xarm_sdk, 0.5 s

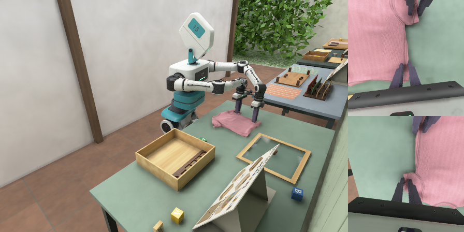R 404 165 16, 0 0 -100, -30 -95 0, 16. L 559 101 15, 0 0 -100, 9 100 0, 17. Base. Camera 860 -1332 801, -52 70 -48, 81 59 -3
right.set_servo_cartesian([404.2, 164.6, 16.3, -179.9, -0.2, -17.5])
right.set_gripper_position(103)
left.set_servo_cartesian([559.1, 101.0, 14.5, -179.8, -0.1, 174.8])
left.set_gripper_position(115)
base.move(0.0, 0.0, 0.0)

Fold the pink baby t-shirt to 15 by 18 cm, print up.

right.set_servo_cartesian([404.1, 165.7, 13.2, -179.9, -0.1, -17.5])
right.set_gripper_position(130)
left.set_servo_cartesian([559.0, 102.2, 10.3, -179.8, -0.2, 174.8])
left.set_gripper_position(114)
